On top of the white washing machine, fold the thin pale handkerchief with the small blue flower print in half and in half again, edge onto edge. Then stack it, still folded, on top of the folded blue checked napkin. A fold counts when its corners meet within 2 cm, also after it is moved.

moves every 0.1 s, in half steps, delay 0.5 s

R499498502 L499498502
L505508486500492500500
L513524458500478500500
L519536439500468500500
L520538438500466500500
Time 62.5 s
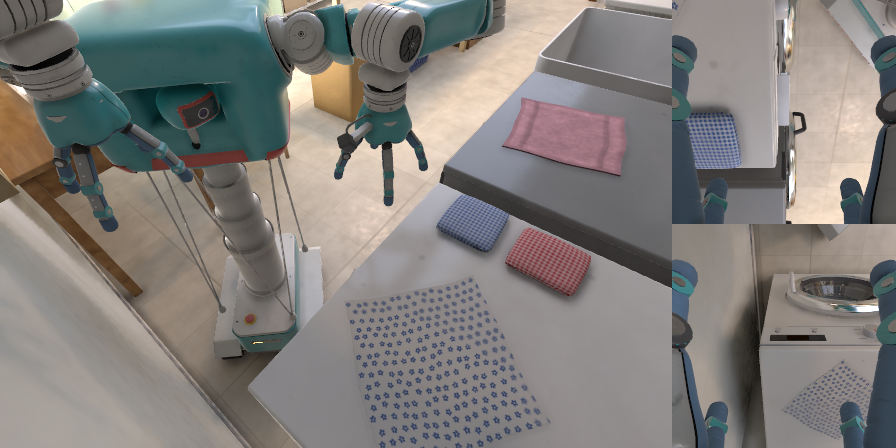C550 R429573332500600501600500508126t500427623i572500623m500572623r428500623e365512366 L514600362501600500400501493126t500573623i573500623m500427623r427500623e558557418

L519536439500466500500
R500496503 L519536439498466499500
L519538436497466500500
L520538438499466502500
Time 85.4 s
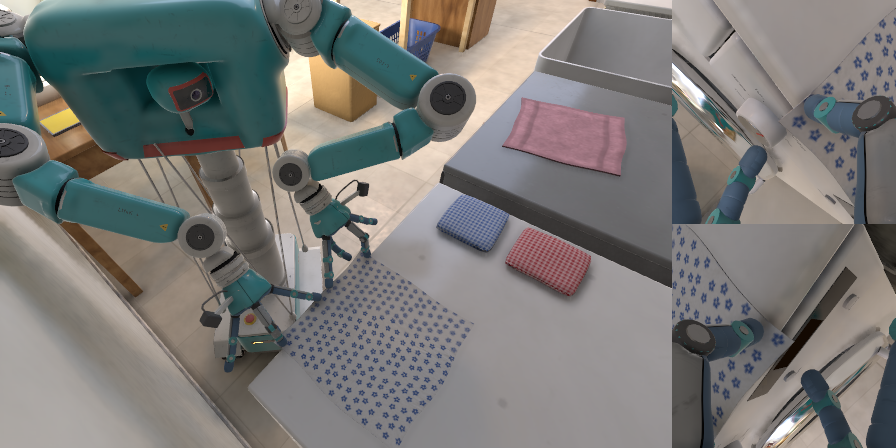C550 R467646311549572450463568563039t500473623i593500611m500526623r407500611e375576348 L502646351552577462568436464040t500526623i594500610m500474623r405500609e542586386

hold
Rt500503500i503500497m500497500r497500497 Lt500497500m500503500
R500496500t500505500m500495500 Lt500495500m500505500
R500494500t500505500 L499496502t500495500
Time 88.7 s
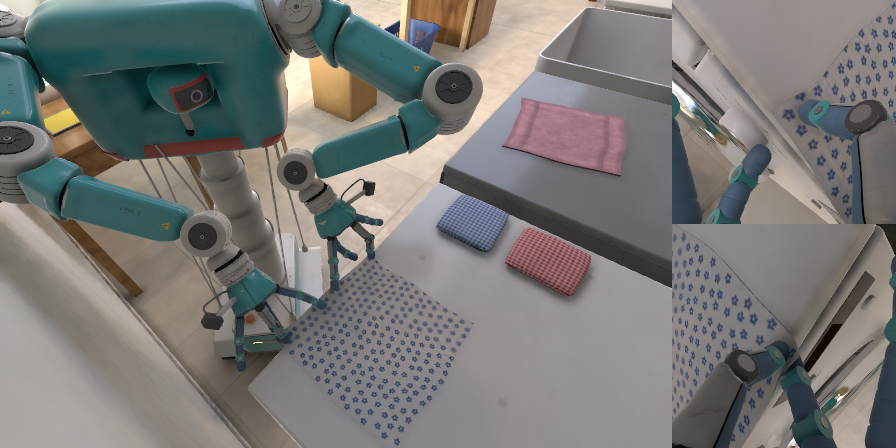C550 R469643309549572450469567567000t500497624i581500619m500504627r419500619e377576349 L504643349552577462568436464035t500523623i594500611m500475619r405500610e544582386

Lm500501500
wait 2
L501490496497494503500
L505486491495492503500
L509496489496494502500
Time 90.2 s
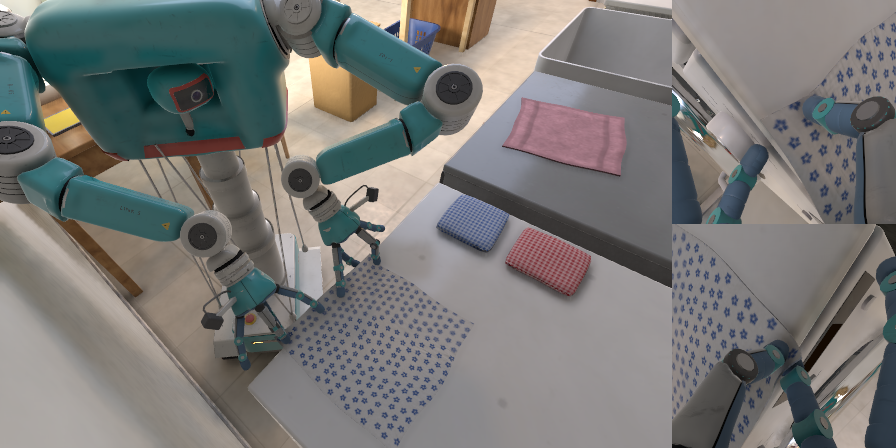C550 R469643309549572451468567567000t500496624i575500622m500504627r425500622e377576349 L506645346552576462571436469037t500525623i594500611m500475623r405500610e544583387

L487500512t500495499
L488500511t500494499
L492500509t500493498
hold
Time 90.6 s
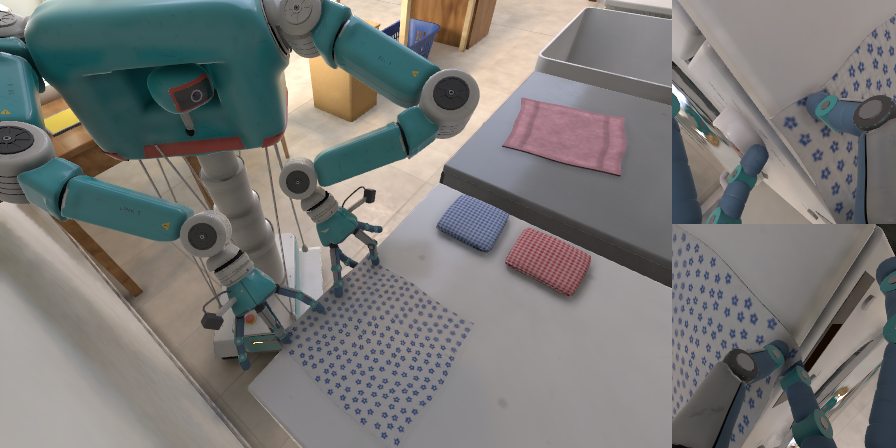C550 R469643309549572451468567567000t500496624i575500622m500504627r425500622e377576349 L504646347553576462571436469040t500528624i594500611m500475623r405500610e544584387

Lt500493498
Lt500493498
hold
Lt500493498
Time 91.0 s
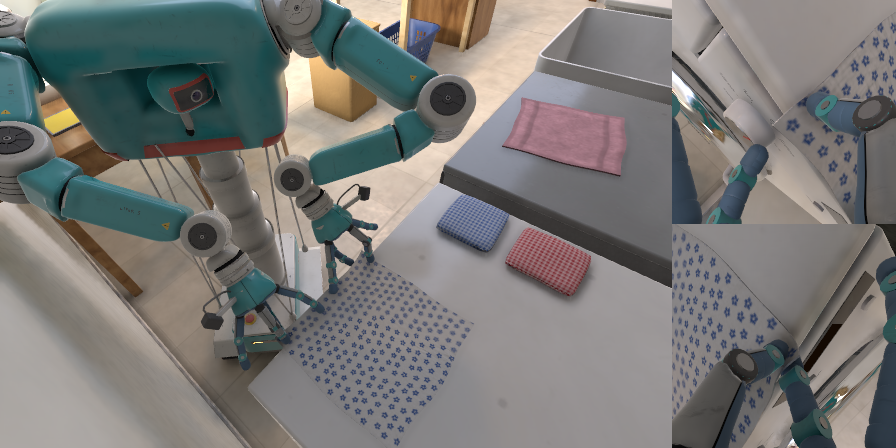C550 R469643309549572451468567567000t500496625i575500622m500503627r425500622e377576349 L502646349553576462571436470040t500528624i594500611m500475623r405500610e542586386

L497502503t500492498
L495502506503504500500
L493502508504506498500
L495502506
hold
Rt500517489m500473484 L500494503t500492497
Rt500518489m500473483 L503488500
L511490494
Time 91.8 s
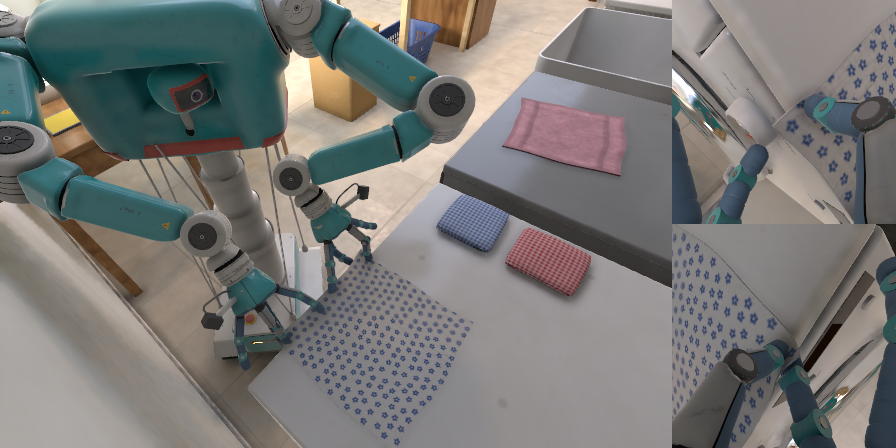C550 R469643309549572450468567567000t500496625i575500622m500503627r425500622e377576349 L501646350553576462570436469038t500526624i594500611m500475623r405500610e542586385

L518494486t500499500
L520498483t500505502
L518498486t500506502
Rm500472483 L511492491t500505501
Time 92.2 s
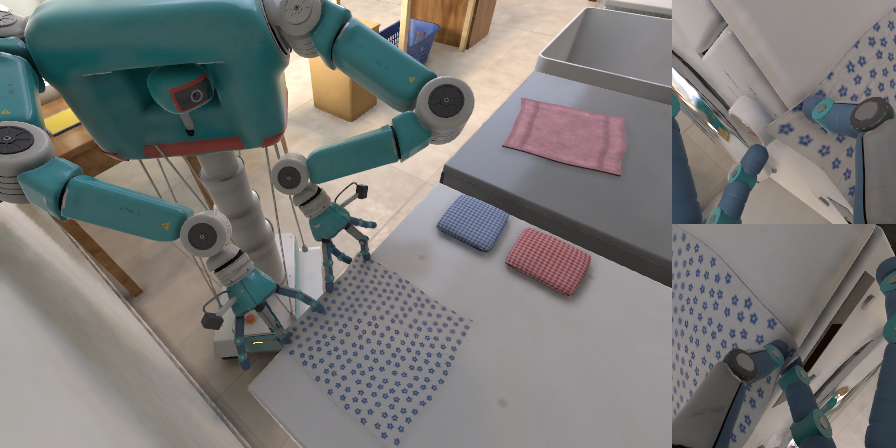C550 R469643309549572450468567567000t500496625i575500622m500503627r425500622e377576349 L501646350553576462569435467037t500525623i594500611m500475623r405500610e542586385

Rt500519488 L505488497t500503501
L502484501
L499482502e504482495
Rm500471482 L499480502i503500497e501484496
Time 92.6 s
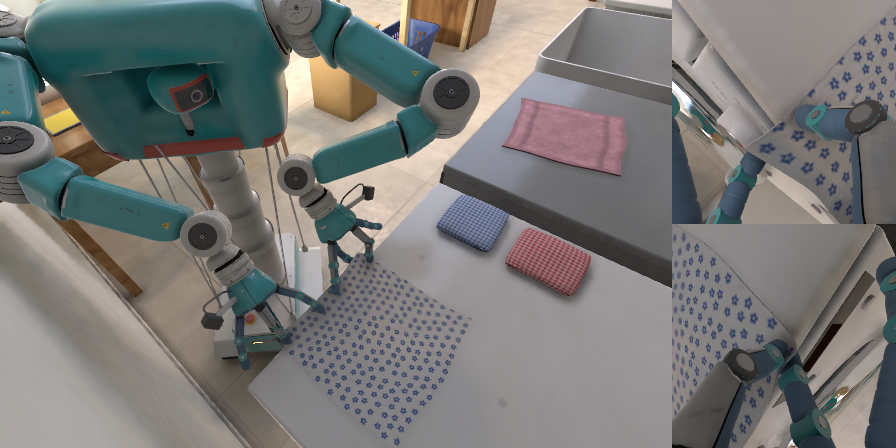C550 R469643309549572451468567567000t500495625i575500622m500503626r425500622e377576349 L504645348552576462569436467030t500519621i594500611m500475623r405500610e544584387

L499482502
Rt500520487m500470481 L500490503
Rm500470480
Rt500521486m500469479
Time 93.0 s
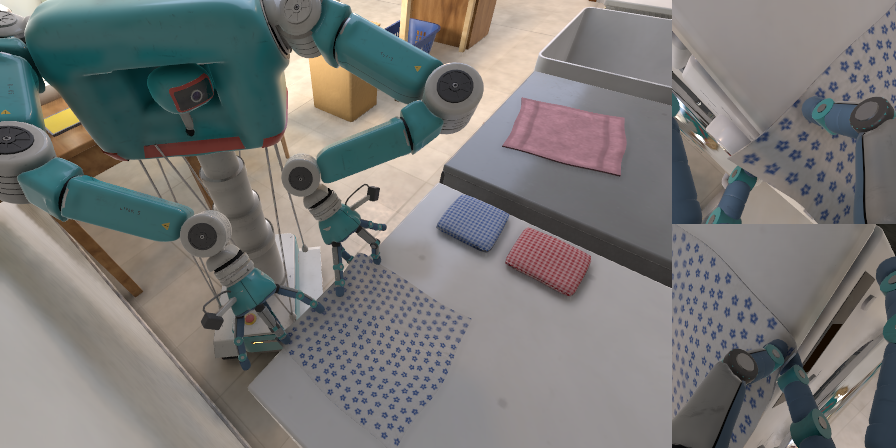C550 R469643309549572451468567567000t500496625i575500622m500503627r425500622e377576349 L506644346552576462569436467036t500525623i594500611m500475623r405500610e545582387

hold
hold
L497498503t500494500i503500498m500505500r499500499
Rt500516490m500475485 L496498505
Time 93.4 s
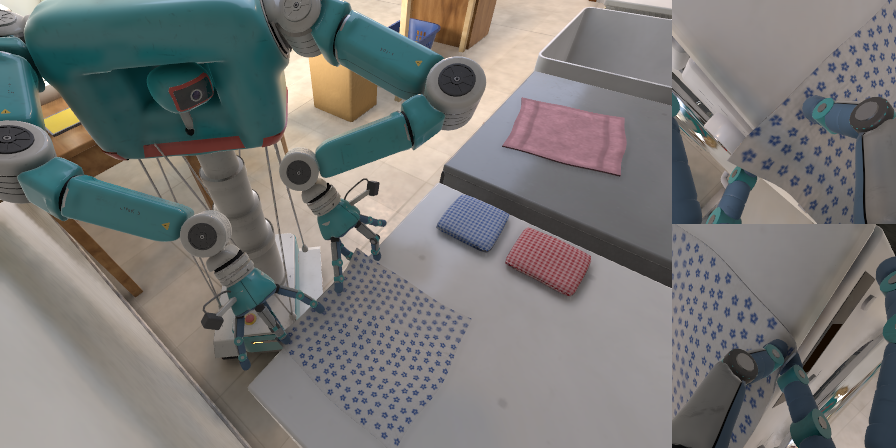C550 R469643309549572451468567567000t500496625i575500622m500503626r425500622e377576350 L506640346552576462569436467037t500525623i594500611m500475623r405500610e545579387

L496500505t500494500m500505500
L496500505t500494500m500505500
L496500505t500494500m500505500
L496500507t500494500m500505500
L496502507t500494500m500505500
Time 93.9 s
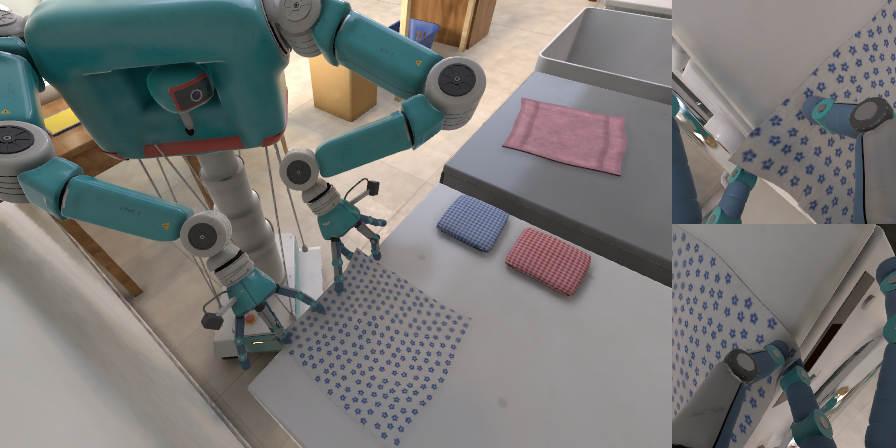C550 R469643309549572451468567567000t500496625i575500622m500503627r425500622e377576350 L506640346552576462569436467037t500525623i594500611m500475623r405500610e545580386

L496502505t500494500m500505500
L496500505t500494500m500505500
L496500505t500494500m500506500
L495500506t500494500m500506500
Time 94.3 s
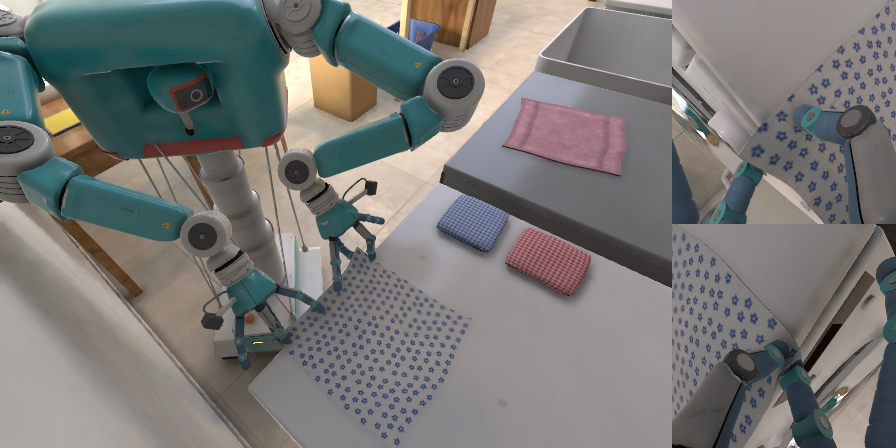C550 R469643309549572451468567567000t500496625i575500622m500504627r425500622e377576350 L505641347552576462569436467022t500517623i596500609m500481623r405500610e544580386

L496500505t500494499m500506499
L496500505t500494499m500506499
L496500505m500508501
Lt500497499m500509501
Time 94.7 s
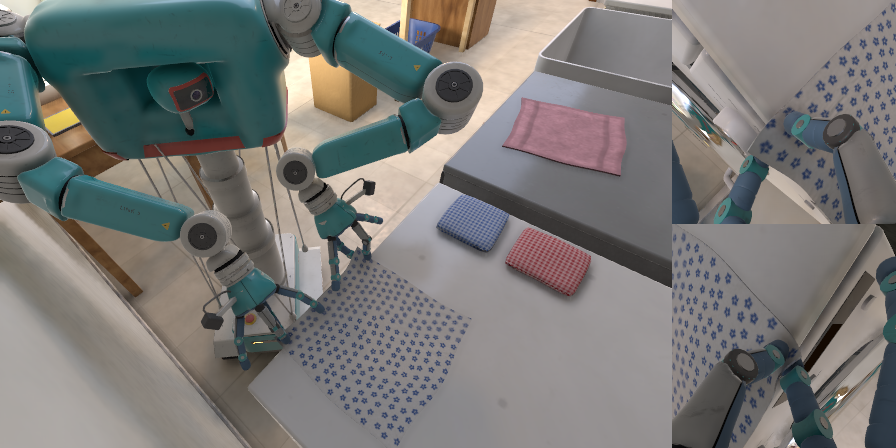C550 R469643309549572451468567567000t500496625i575500622m500504627r425500622e377576350 L504642348552576462569436467008t500508624i596500608m500487623r405500610e544581386

Lt500496498m500511499
Lt500485491i498500502m500522485r500500499
Lt500475483i495500504m500535471r502500502
Lt500469475m500542458r504500504
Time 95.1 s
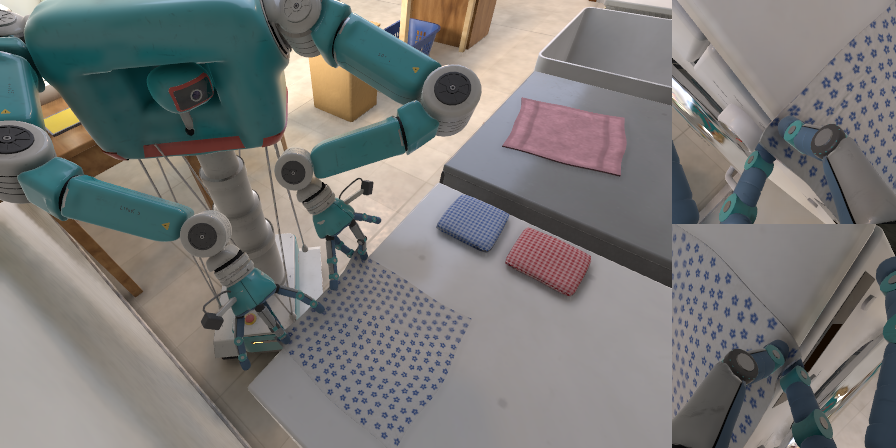C550 R469643309549572451468567567000t500496625i575500622m500504627r425500622e377576350 L503642349552576462569436467000t500504625i596500608m500491625r405500610e543582386

Li495500504m500543460r505500504
Lt500472477i495500504r505500504
R500492500 L502494501502500501500i495500504r505500503
R503478497496498499500 L505482497i494500504
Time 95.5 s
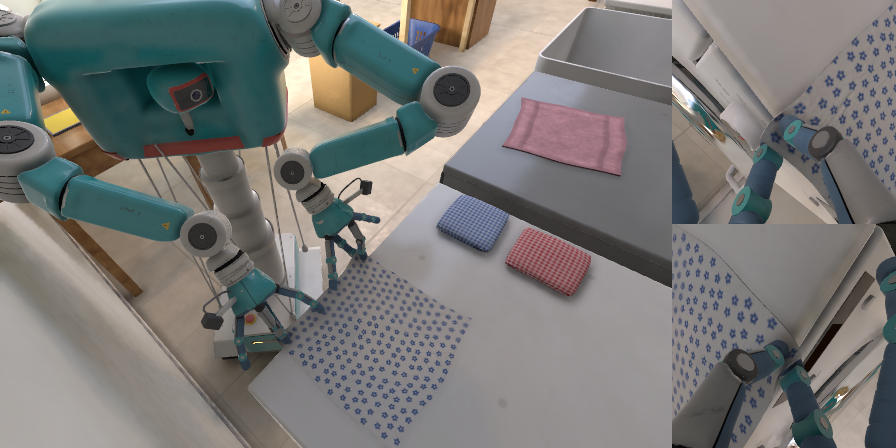C550 R469643309549572451468567567000t500496625i575500622m500504627r425500622e377576350 L503642349552576462569436467000t500505625i596500608m500493628r405500610e543583386

R507460495493498496500 L511464494503500503500i494500504r503500502
R509440492494498498500m500474484 L514442491506500505500i495500503r505500503
R511422491496496502500t500517489m500473483 L514424491508500507500i495500503r506500503
R511410494500496506500t500518489m500472483 L509410492510500506500r504500502
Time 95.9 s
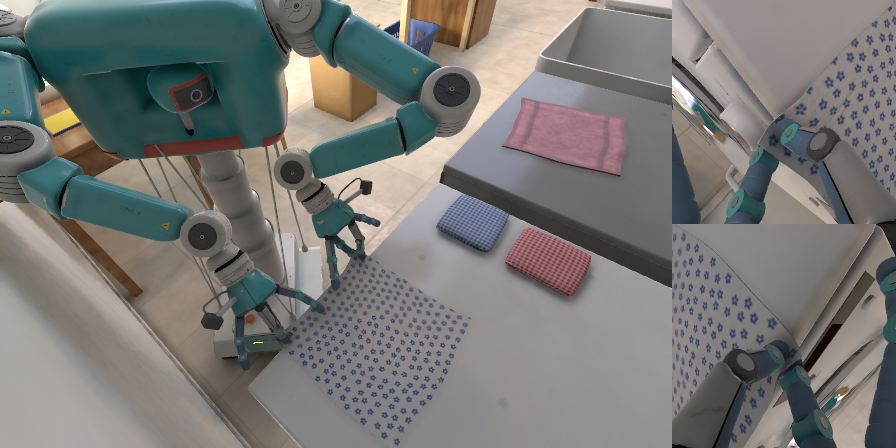C550 R469643309549572451468567567000t500496625i575500622m500504627r425500622e377576350 L503642349552576462569436467000t500502624i590500614m500493627r411500615e543583386

R508398497503498508500t500518488m500471482 L507400495510500506500i497500502r503500502e515426508
R502396501503496508500m500471481 L500396500512500508500r504500502e510424506
R496396507506496508500t500519487m500470480 L496396505512500508500r503500501
R489400509508498509500t500520487m500469480 L491402511512500508500i500500499r501500500e499418507
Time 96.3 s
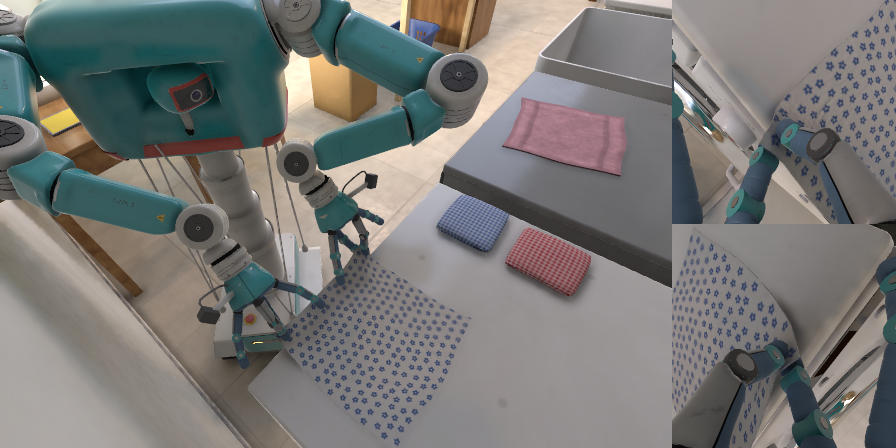C550 R471635308551569449469570564000t500496624i575500622m500504627r425500622e377571348 L505635347550579464571439465000t500502624i584500618m500493627r416500618e546577387

R488406514508500509500m500468479 L485408514512500508500i501500499r501500500e490408505
R485414517509500508500t500521486m500468478 L484416515510498506500i500500499e489422506
R485424517511500509500m500467477 L483426517509498505500i497500501r502500501e489438506
R485438514509500508500t500522485 L485440514506500505500i496500502e489454506
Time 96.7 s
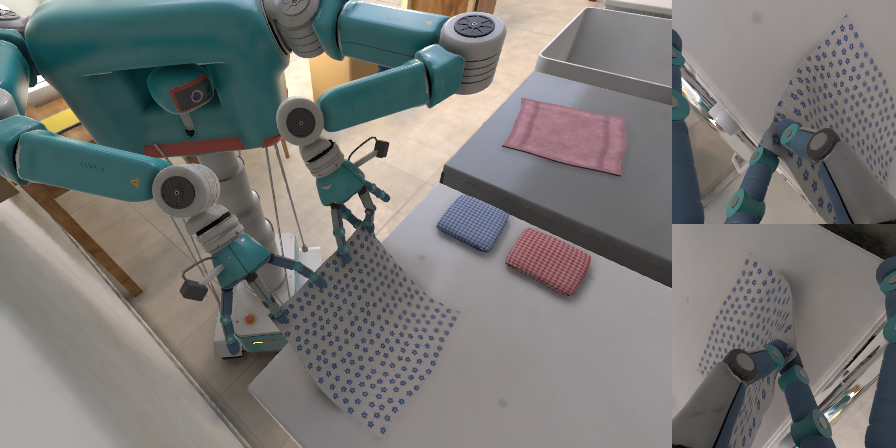C550 R472614307548573451463567564000t500496625i575500622m500503627r425500622e377558348 L506615346546584471574446460000t500502624i580500620m500493627r421500621e549562389

R487454512506500505500t500522484m500466475 L487456512505500504500e493468505
R491472508503500503500t500523484m500465475 L492472509i498500501
R496482505t500523483m500464474 L496482505
Rt500524483m500464473
